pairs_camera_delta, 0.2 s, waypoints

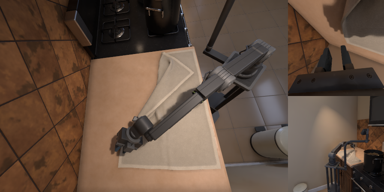R -101 226 597, -54 65 53, 84 38 38, 27. Camera 704, -12 -37 -92

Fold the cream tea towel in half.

position x=+24 y=-34 z=-6 rotation rx=-0.4 ry=-0.9 rz=+0.4 grip=+9
